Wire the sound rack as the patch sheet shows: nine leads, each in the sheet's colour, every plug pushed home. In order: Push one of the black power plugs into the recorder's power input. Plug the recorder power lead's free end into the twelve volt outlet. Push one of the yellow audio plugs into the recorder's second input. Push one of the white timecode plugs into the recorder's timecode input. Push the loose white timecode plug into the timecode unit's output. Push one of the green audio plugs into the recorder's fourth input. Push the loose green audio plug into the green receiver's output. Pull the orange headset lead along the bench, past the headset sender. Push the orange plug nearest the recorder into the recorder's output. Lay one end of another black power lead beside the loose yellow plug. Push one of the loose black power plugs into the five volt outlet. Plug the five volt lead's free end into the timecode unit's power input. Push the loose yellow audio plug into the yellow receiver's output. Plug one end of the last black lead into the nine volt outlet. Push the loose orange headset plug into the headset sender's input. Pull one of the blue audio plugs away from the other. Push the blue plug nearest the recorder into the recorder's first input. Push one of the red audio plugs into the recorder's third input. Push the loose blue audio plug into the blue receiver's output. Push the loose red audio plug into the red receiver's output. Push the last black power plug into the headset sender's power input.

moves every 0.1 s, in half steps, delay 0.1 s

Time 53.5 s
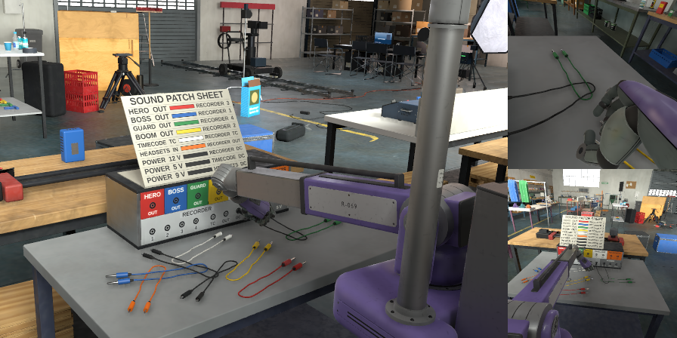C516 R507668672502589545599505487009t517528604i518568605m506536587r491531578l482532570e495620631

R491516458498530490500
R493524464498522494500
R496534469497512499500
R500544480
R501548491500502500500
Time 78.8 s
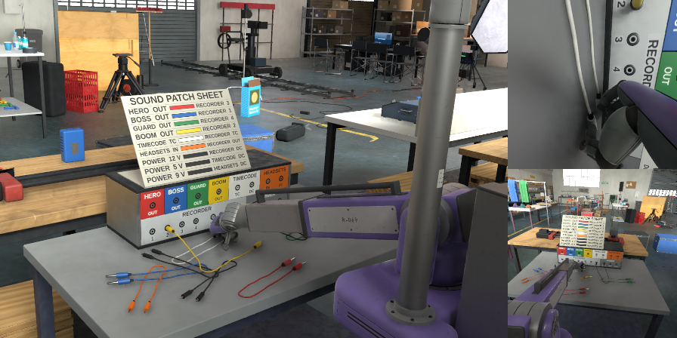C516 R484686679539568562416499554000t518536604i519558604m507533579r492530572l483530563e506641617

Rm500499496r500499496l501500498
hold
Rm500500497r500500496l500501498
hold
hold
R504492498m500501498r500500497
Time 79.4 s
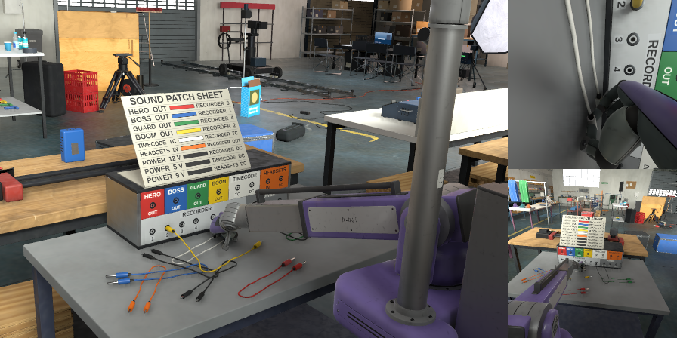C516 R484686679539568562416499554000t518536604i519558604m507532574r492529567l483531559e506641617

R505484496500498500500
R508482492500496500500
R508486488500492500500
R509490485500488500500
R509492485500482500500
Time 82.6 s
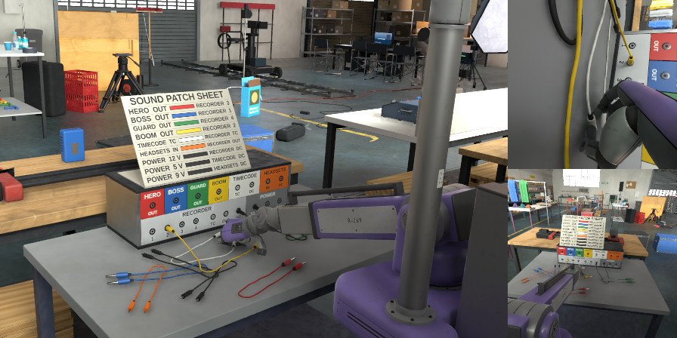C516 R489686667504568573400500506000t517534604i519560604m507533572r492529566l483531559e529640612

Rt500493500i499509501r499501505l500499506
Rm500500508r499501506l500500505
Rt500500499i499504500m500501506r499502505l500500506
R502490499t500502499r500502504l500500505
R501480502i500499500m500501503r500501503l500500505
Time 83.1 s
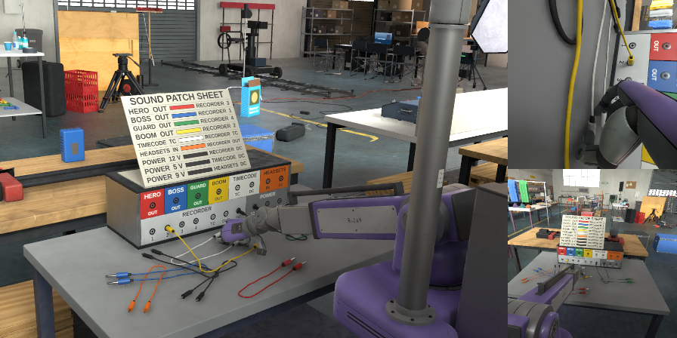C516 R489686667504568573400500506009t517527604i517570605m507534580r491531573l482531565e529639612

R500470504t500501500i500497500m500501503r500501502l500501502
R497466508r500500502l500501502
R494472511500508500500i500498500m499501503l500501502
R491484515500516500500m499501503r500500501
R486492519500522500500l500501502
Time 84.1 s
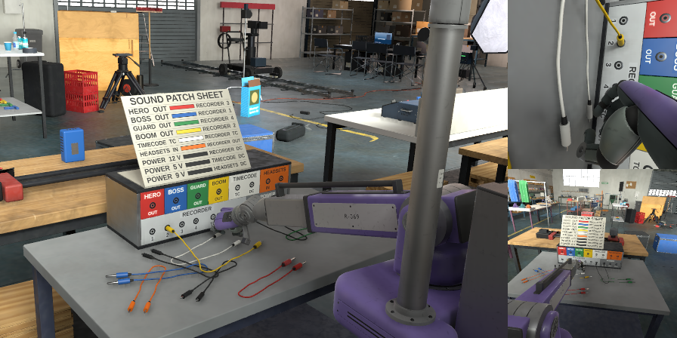C516 R484679674521569570404500529008t517529604i518567605m506536587r492532578l482532570e515634615

R482498525501524502500
R482498525503524501500
R483498522503522501500
R485500522500522500500
R484502520500516500500
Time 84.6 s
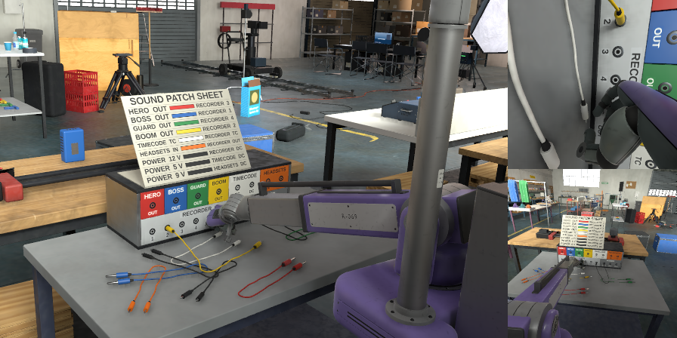C516 R480679680534568564412499548008t517529604i518567605m506536587r492532578l482532570e504635619

R486504517500512500500
R488506514
R492508512
R497506508
hold
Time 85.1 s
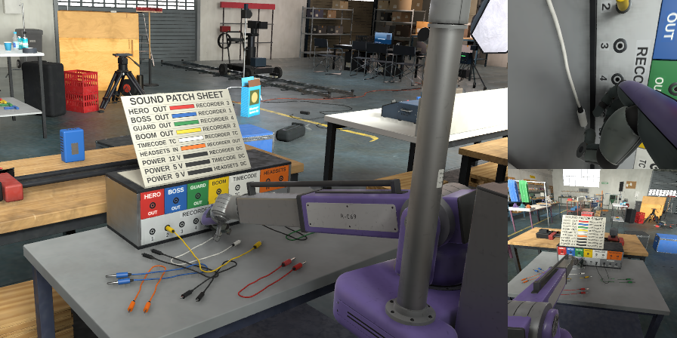C516 R476681684539568561416500554008t517529604i518567605m506536587r492532578l482532570e498637623

hold
hold
R502498499500498500500
R498500501500494500500
R496502502502492499500
R496504502503492501500
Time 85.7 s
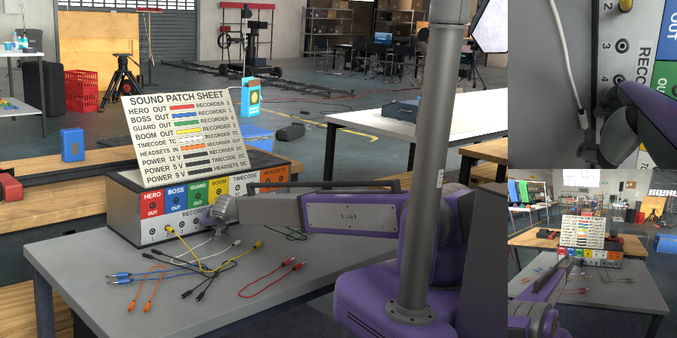C516 R476682684538568562414500552008t517529604i518567605m506536587r492532578l482532570e499638623

R498504501
R502506499
R502506499
R502508499
R502508499
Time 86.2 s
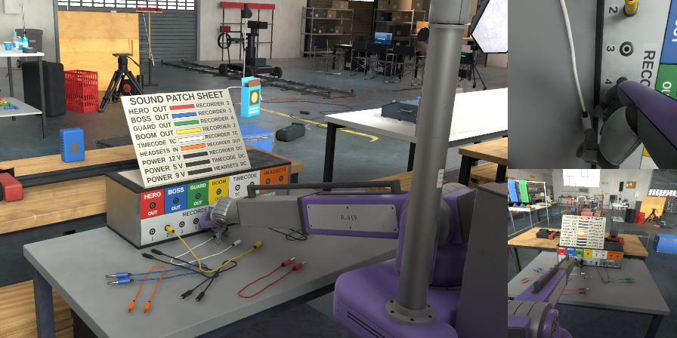C516 R475684685536568564413499549008t517529604i518567605m506536587r492532578l482532570e499640623

R502506499
R502504499
R504504498
R504504498
hold
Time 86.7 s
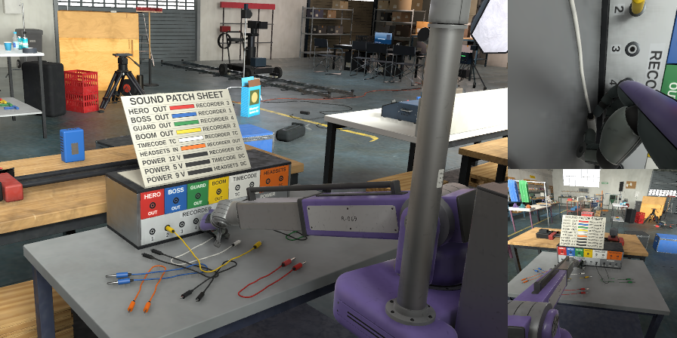C516 R475686685536568564413499549008t517529604i518567605m506536587r492532578l482532570e499641623

R502498499
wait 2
Ri500499499
hold
Ri500498499
Rt500502500i500498500
Rt500505500i500496500
Ri500496500
Ri500495499
Rt500502500i501495499
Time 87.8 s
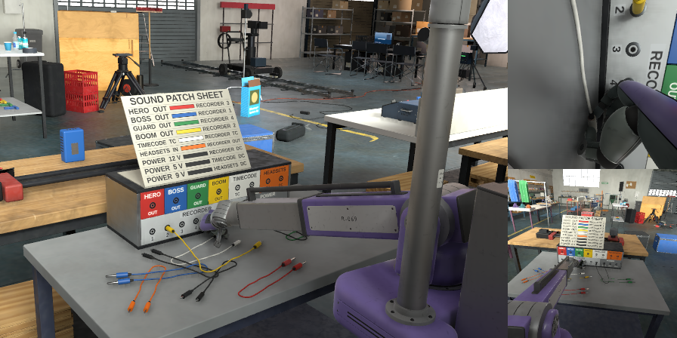C516 R475686684536568564413499549002t517533604i518563605m506536587r492532578l482532570e499641623

Ri501495499
Rt501502500i501495499
Rt500503500
R502500499t500500499i500499499m500500499
Rt500502498i500497498m500498496r500499496l501500497
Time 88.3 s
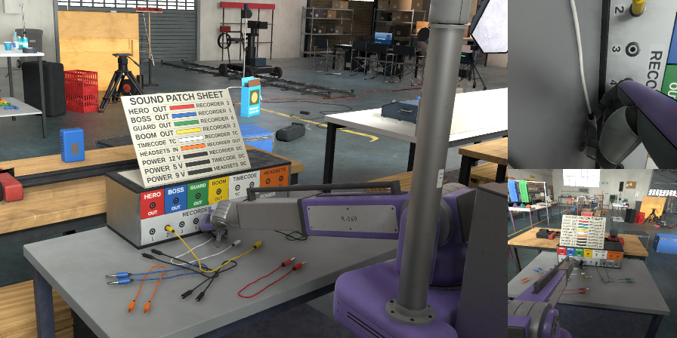C516 R475686684536568564413499549000t517535605i519559604m506536587r492532578l482532570e499641623

Rl502499496
Rt501504498i501496498m500498496r500499496
Rm500498496r500499496l502499496
Rm500498496r500499496l501499496
Rm500499496r500499496l501499496
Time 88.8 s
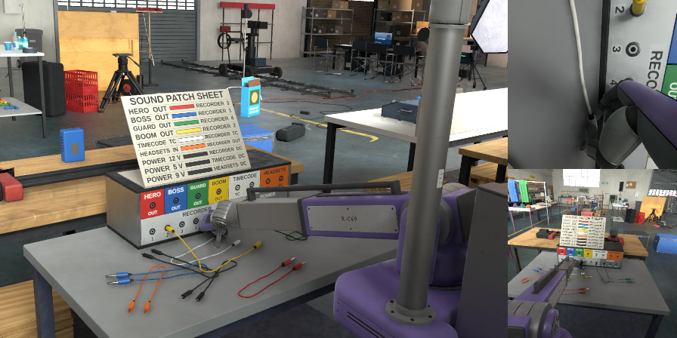C516 R475686684536568564413499549000t518536604i519559604m506534581r492530573l483531565e499641623

Rm501499496r500499496l501500497
Rm501499496r500499496l501500498
hold
R502494499t501507496i502492496m500500498r500500497l500501500
R503486497t502513493i503486492m500501498l500501500
R505478496t501514491i502485490m500500497r500500496l500501499
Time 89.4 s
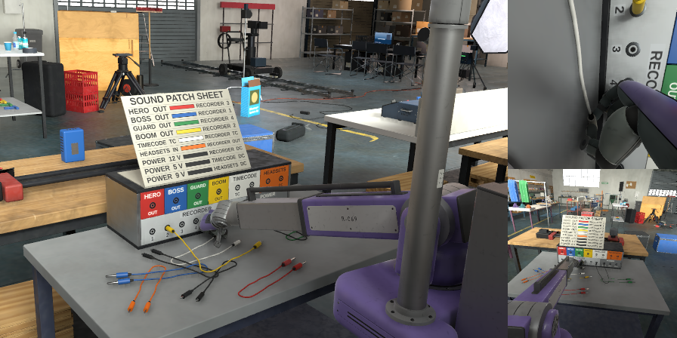C516 R475685684536568564413499549000t518536604i520558603m507532575r492529568l483531560e499641623

R506470493t501510494i501491494m500500497r500500496l501500498
R507470495t501507495i501494496m500500496r500500496l501500498
R507470497i501494497
R506476499500496500500
R506484499500490500500
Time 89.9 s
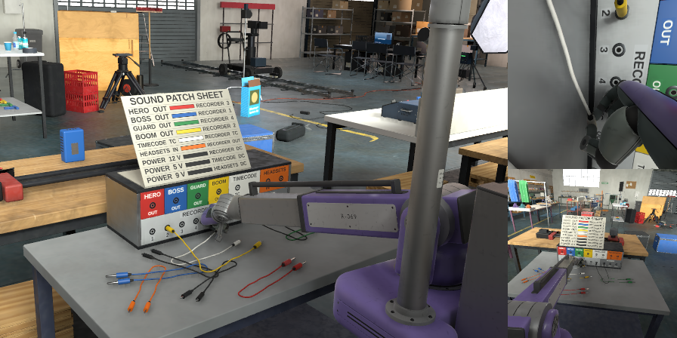C516 R476679683536568564413499549000t518537604i519558603m507533570r492529565l483531557e501635622

R506490499500484500500
R506494498500478500500
R506494498500476500500
R506494499498476501500t500508495i501492495
R506492499498476501500t500507495i501493496r499500498
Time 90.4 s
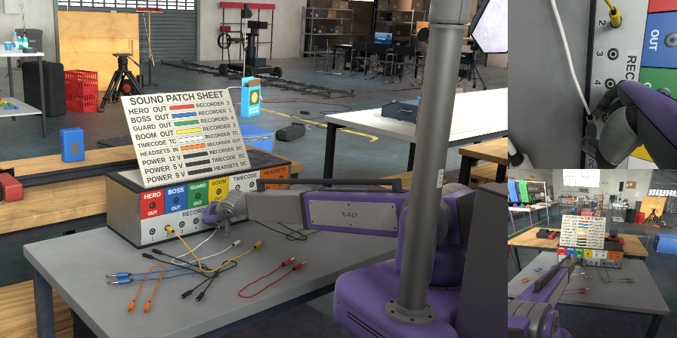C516 R477677683525568569406500534000t518537604i519558604m507533570r492529565l483531557e508634623

R506494499500474500500i501492496
R507494501500474500500t501509494i502490495
R505494502500476500500t501511492i502489493
R505494502500476500500t502513491i503488492
R504494500498474501500t502515490i502486490
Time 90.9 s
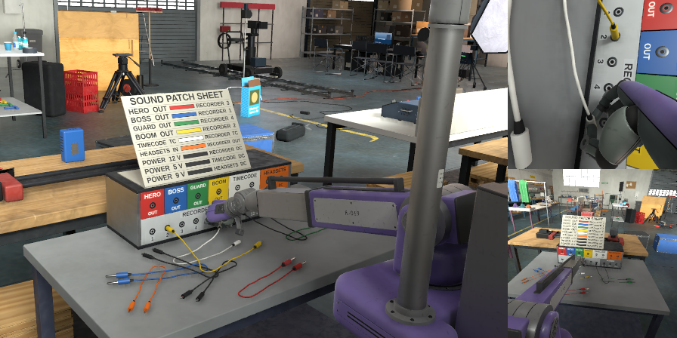C516 R477676684510568573401500514000t517537604i522557604m507533570r492529564l483531557e515633627

R504496500499474503500t503516489i501485489
R505496502501474502500i503485490
R505496502500474500500t502516488
R503496503500476500500t502515489i503488492
R505496502500476500500i502487491
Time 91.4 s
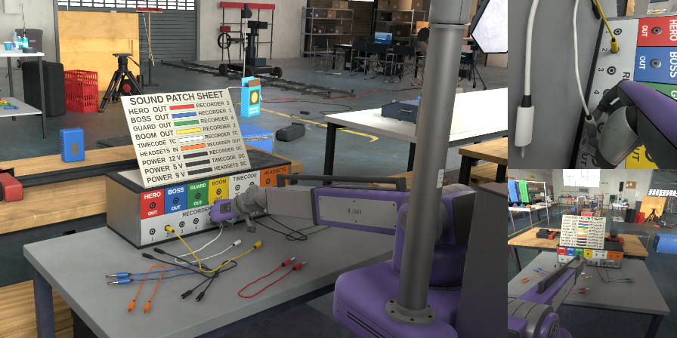C516 R477676684494568573400500492000t518537604i520557603m507533570r492529564l483531557e522632633

R504496500500474500500t501515489i502488492
R504494500498474501500t500510493i501492496l500500499
R505494502499474503500t500510492i501491495
R505496502501476502500t501512491i502489494l501500500
R506496504500476500500t501510492i502491494
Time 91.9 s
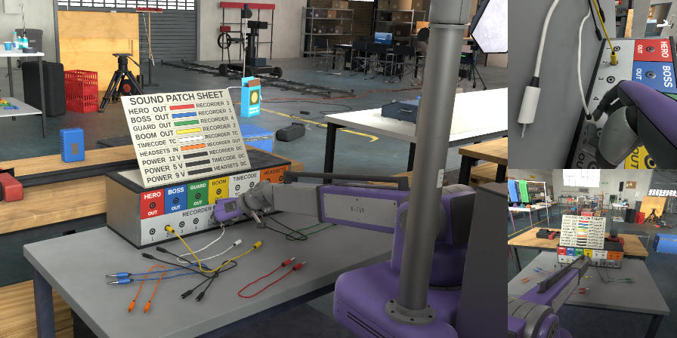C516 R477675684478568570405499470000t518537604i519557603m507533570r492529563l482531556e527632640

R503494503500476500500t501509493i502492495r500500499
R503494503498474501500t501508494i502493496
R505496502498474501500t501507494i501494497
R504496505500476500500
R503496503500476500500
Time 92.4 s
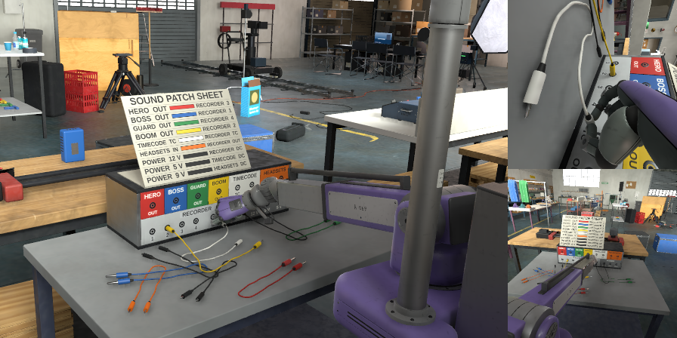C516 R477674685463568563413499450000t518537604i520557604m507533570r492529563l483531556e530632648

R503496503500476500500
R501496506500480500500
R494498511500488500500
R489498515
R487498516
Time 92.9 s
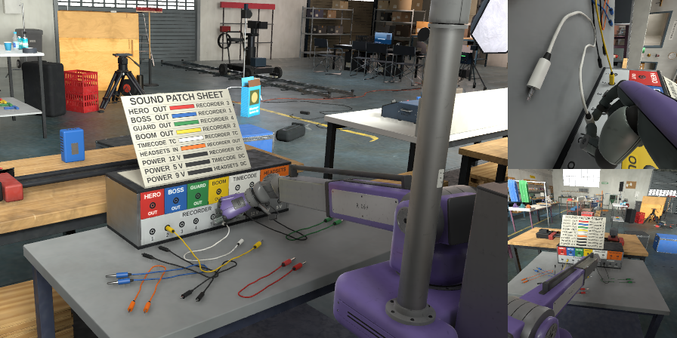C516 R476674687454568557422500437000t518537604i519557604m507533570r492529563l483531556e530632656

R489498511
hold
hold
R502496499
hold
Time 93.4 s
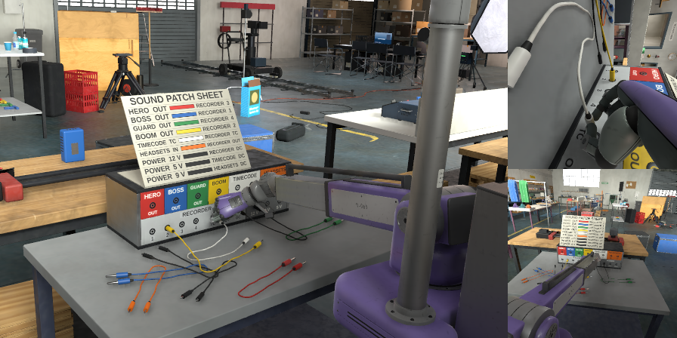C516 R474674689454568557422500437000t518537604i519557604m507533570r492529563l483531556e528632658

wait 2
R501496502497498499500
R500494504497498497500
R500490504494500496500
R501490502
R503492501497500497500
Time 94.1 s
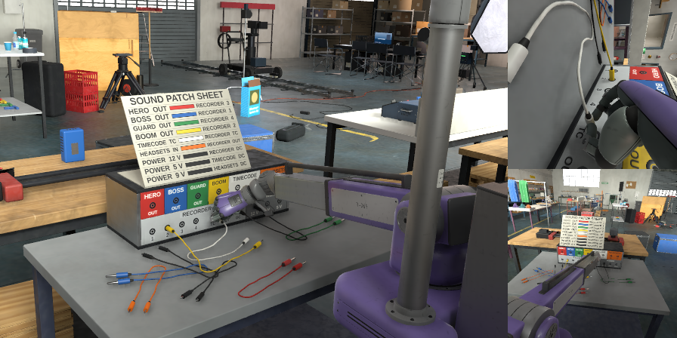C516 R474673690455571555422499437000t518537604i519557604m507533570r492529563l483531556e527630660

R502496499
hold
hold
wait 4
R501496502t500508494i501493496
R499496503
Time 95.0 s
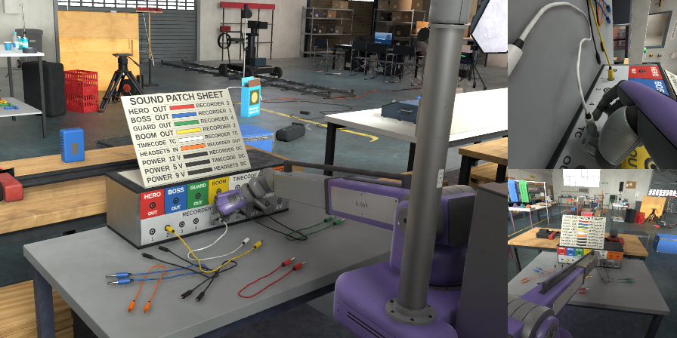C516 R474673690456572554422499437000t518537604i519557604m507533570r492529563l483531556e527629660

R500496504
R499498503
R500498504
R498498505t500509493i502492496
R502498499t500511491i502490494
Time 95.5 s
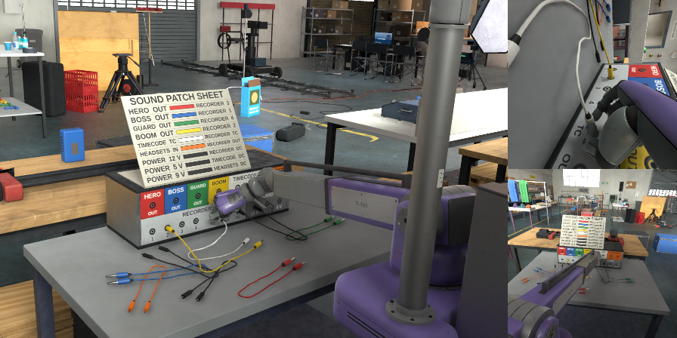C516 R473673691456572554422499437000t518537604i519557603m507533570r492529563l483531556e526629661

Rt500513491i502489494
Ri501489493
Rt501514490i502487492
hold
hold
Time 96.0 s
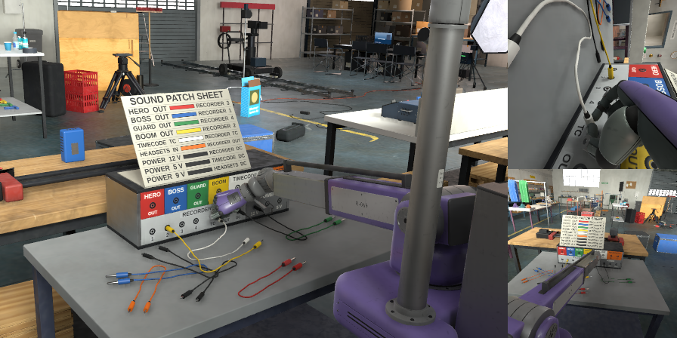C516 R473673691456572554422499437000t517538604i519557603m507533570r492529563l483531556e526629661

Rt501513491i502489493
R504498498t500508494i501493496m500499499
R505498496i501493497m500500499
R504498494497500499500i500494497
R502500495494500496500t501507495
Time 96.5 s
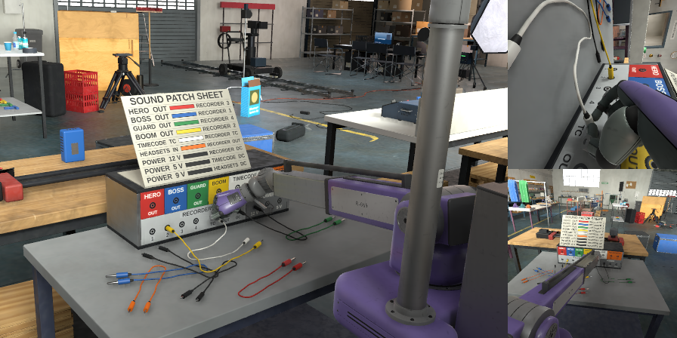C516 R474673690456572554422499437000t517538604i519557604m507532569r492529563l483531556e527629661

hold
R500498500
R500498500
R498498501
R498498501
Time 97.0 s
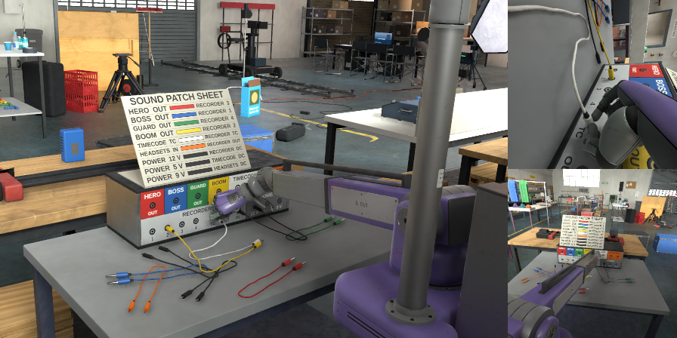C516 R473674690457574552422499437000t517538604i519557604m507532569r492529563l483531556e526629662

R499498503
R499498503
R499498503m500500501
R497496503t500509494i501493496
R498496505t500510493i502491495
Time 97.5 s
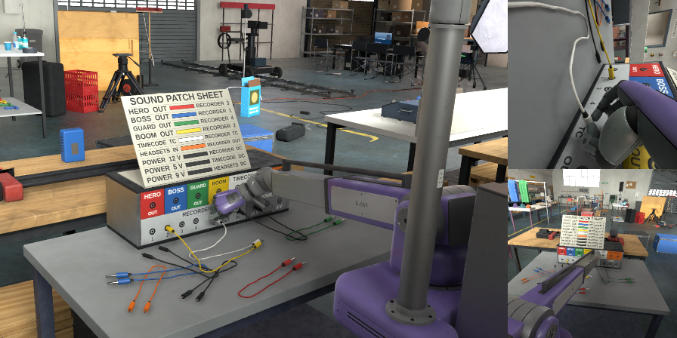C516 R473674691457574552422499437000t518538604i519557604m507532570r492529563l483531556e525629662

R504498498t500511492i502490494
Rt501510495i502489493
Rt501507498i501492495
Rt501508497
Ri501492495
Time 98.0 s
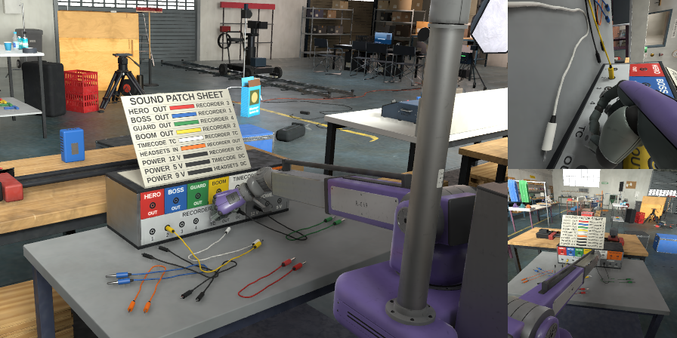C516 R473674691457574552422499437000t517543601i520552602m507532570r492529563l483531556e525629662

Rt502508496i502491494
R505496496500502500500t502506497i502493495m500500501r500500501l500500502
R507494491500506500500t501499501i500501499m500500505r500501504l500501505
R513494484500510500500t500490502i499511502m499502509r500501507l500501511
R517496478502516499500t500488503i498514503m499502510r499502512l500501513
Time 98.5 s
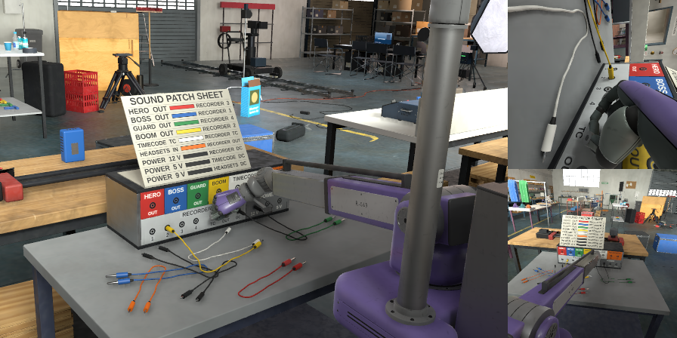C516 R474673689459574553420499440000t517540602i519555603m507533575r492530568l483531561e526628659

R521498478502518499500t500489503
R522498484502520499500t501493502m500501503r499500505
R519498494501524502500t500497499m500501503r500500502l500501502
R514496498503526501500m500501503
R509496501503528501500m500501503
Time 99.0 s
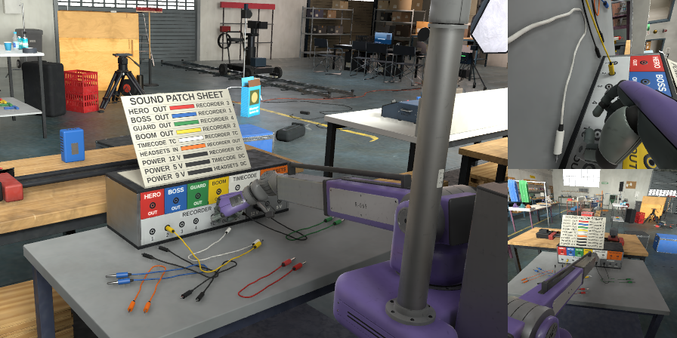C516 R479673687470573561410500456007t517529604i518567605m506535583r491531578l482532570e529628649

R506498499502528499500m500501503
R506498499502528499500m500501503
R509498501502528499500
R510498504503528501500
R509502505503528501500
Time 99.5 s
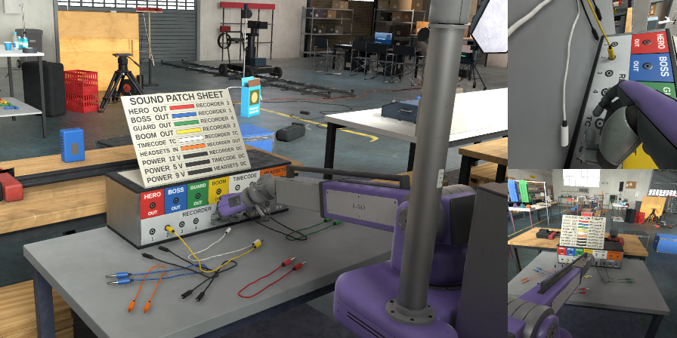C516 R481673688486573567402500479007t517529603i518567605m507536587r492531579l482532570e527629641

R509502505502530499500
R510500502502530499500
R510500502502528499500
R508500503503528501500
R504502505503528501500
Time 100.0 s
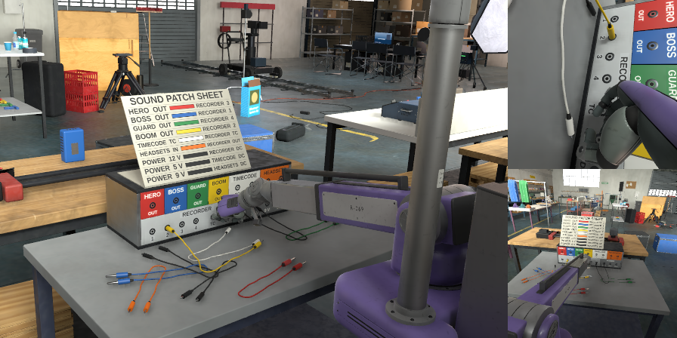C516 R483674689503572569400500504007t517529603i518567605m507536587r492531579l482532570e523629635

R505502507502528499500
R504502505502528499500
R503502503502528499500
R502508506503522501500
R502518514503514501500
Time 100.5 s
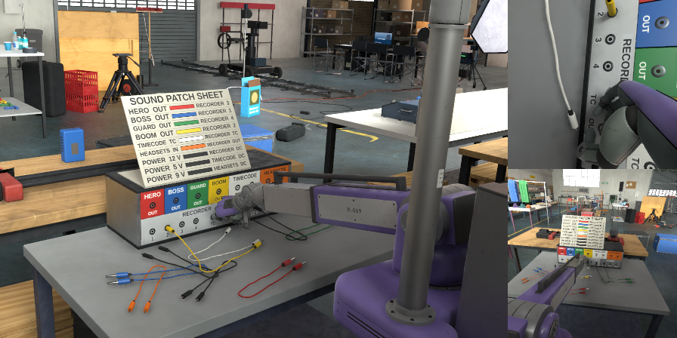C516 R485676691519571568404500527007t517529603i518567605m507536587r492531579l482532570e517631632

R499524518
R494524516
R493516509
hold
hold
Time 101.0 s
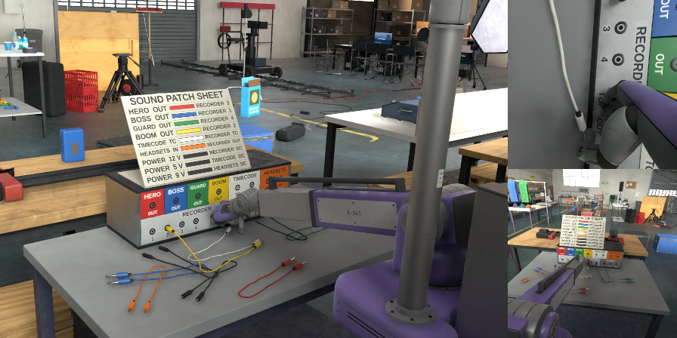C516 R483681694521571568404500529007t517529603i518567605m507536587r492531579l482532570e514636635

hold
R502498499
R503500503
R504504505
R506506504
R504506500
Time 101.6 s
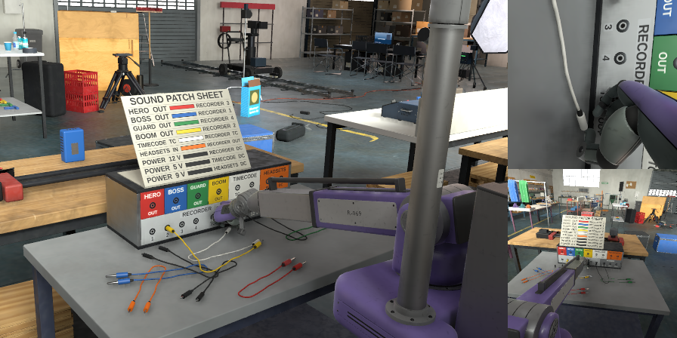C516 R484682695521571568404500529007t517529603i518567605m507536587r492531579l482532570e515637635

R504506498
R504506498
R506506498
R504508498
R502508499
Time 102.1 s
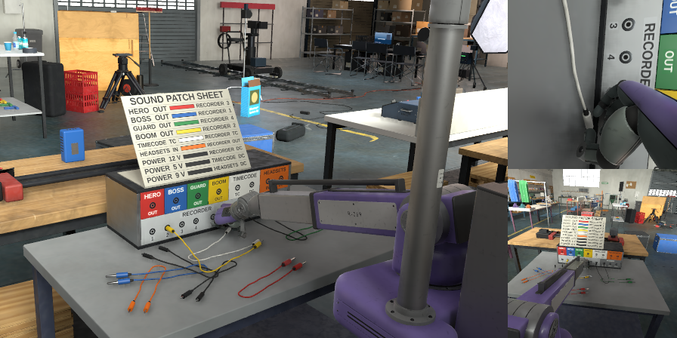C516 R484684694521570568404500529007t517529603i518567605m507536587r492531579l482532570e515639635

R500508500
R502508499
R502506499
R502498499
hold
hold
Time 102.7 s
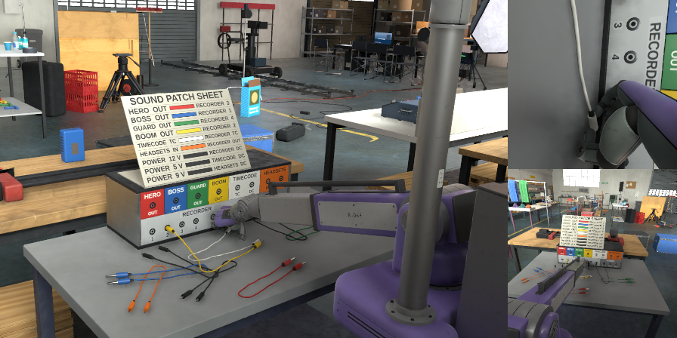C516 R484686695521571568404500529007t517529603i518567605m507536587r492531579l482532570e515640635

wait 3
Ri500499500
Rt500504500i500496499
Ri500495499
Rt500504500i501495499
Ri501495499
Rt500502500i501495499
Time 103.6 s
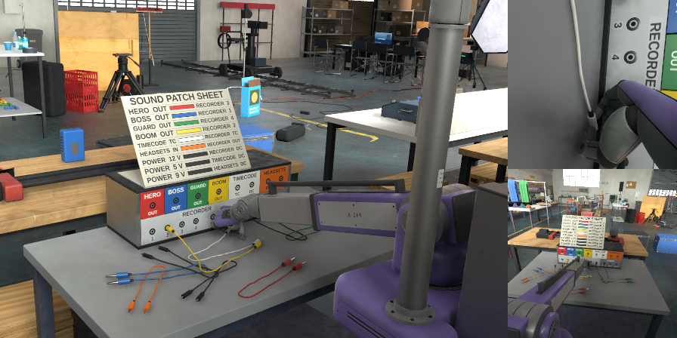C516 R484686695521571568404500529000t517533604i519561604m507536587r492531579l482532570e515640635

Rt500502500
Rt500503500i500496499
Rt500500499i500499499r500500499
Rt501501498i501497498m500499497r500499497l501500497
Rt500500499i500499499m500498496r500499496l501499496
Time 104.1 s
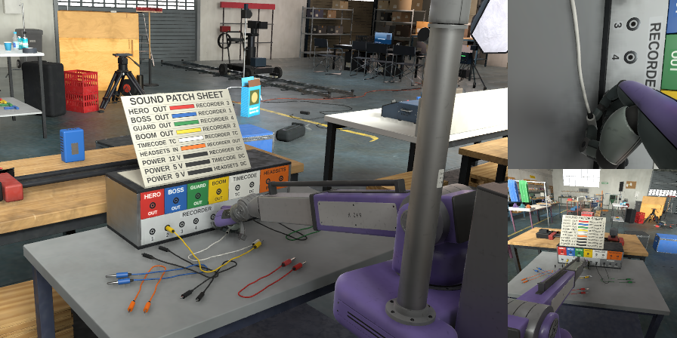C516 R484686695521571568404500529000t517534603i519558603m507536586r492531578l482532570e515640635

R502500499t500502499i500498499m500498496r500499496
Rt500502500m500498496r500499496l501499497
Rm500499496r500499496l501500497
R502500499
Ri500497499m500500497r500500497
Rr500500497
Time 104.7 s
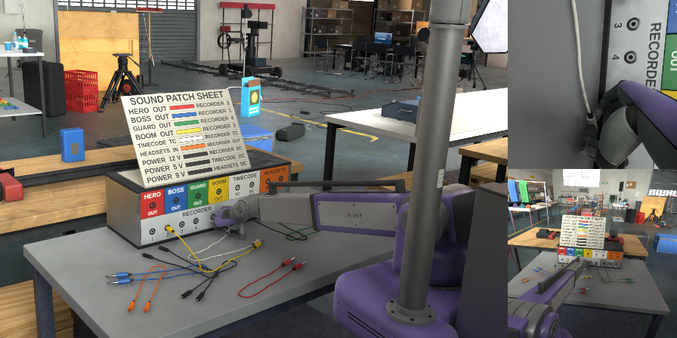C516 R484686694521571568404500529000t517535604i519558604m507534579r492529572l483531563e515640635

Rt501502498i501496498m500500497r500500497l501500499
Rm500499497r500500496l501500498
Rm500499496l501500498
Rr500500496l501500498
Rm500500498
R502496499r500500497
R503490497
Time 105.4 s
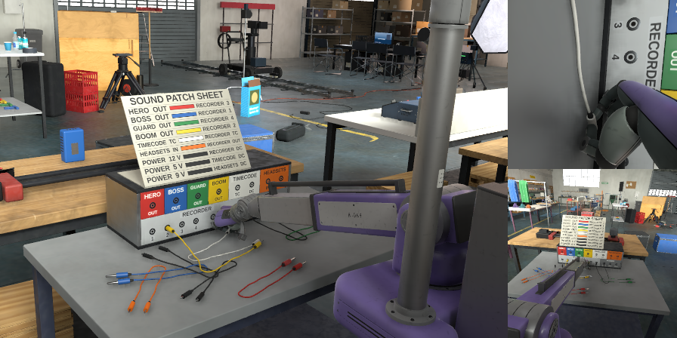C516 R484686695521571568404500529000t518536604i519558603m507533574r492529567l483531560e515640635

R505486491m500500499r499500497
R505484487500496500500t499500499i500497499m500500501r499500499
R506484482500492500500m500500502r499501501l500500502
R505488481500488500500m500500503l500500503
R504492479500484500500t500501499m500501503r500501502l500500504
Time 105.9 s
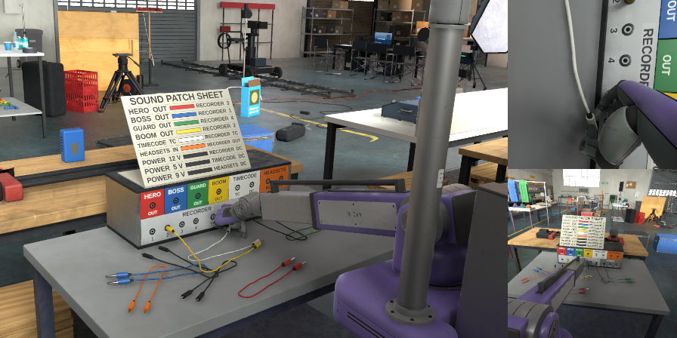C516 R485683692518571568403500526000t517535604i519558604m507533575r492529568l483531560e517637633

R503496477500480500500r500500501
R503498472498478501500
R505498470499478503500
R505496472501480502500
R505496472500480500500t500502499m500500501
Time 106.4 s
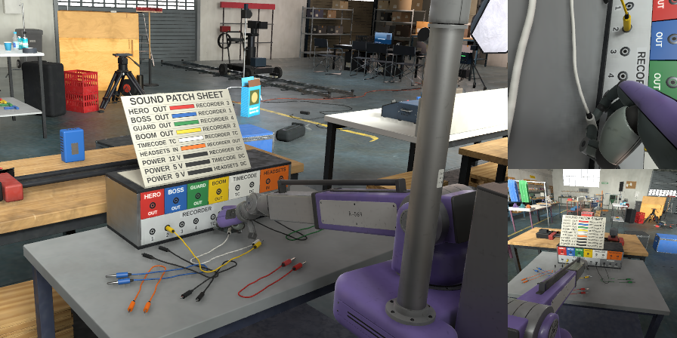C516 R485683685506571570400499509000t517535604i519558604m507534577r492530570l482531563e523637630

R503496472500478500500t500501499
R502498473498478501500
R502498475500478500500
R502500475500480500500
R503500477500482500500
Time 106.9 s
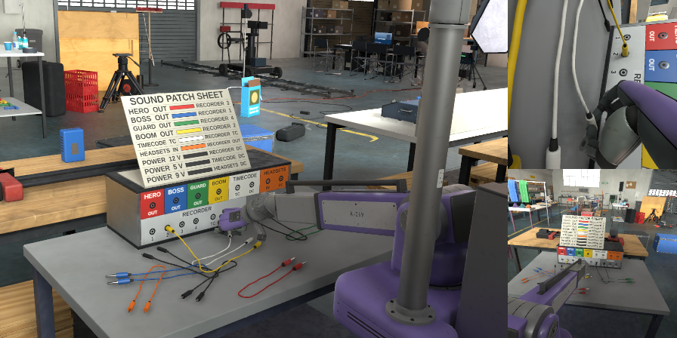C516 R484682679493571571400500490000t517535604i519558604m507534578r492530570l482531563e528637628

R503504481498484501500
R503508486498490501500
R503514492
R501514497500498500500
hold
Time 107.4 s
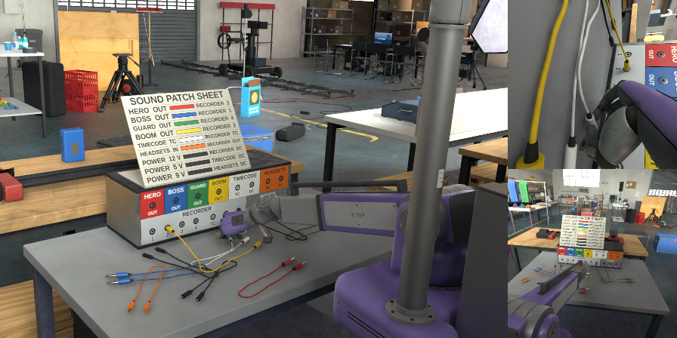C516 R484685675487571569402500481000t517535604i519558604m507534578r492530570l482531563e530639628

hold
hold
hold
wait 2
Ri500498499
Ri500499500r500500499
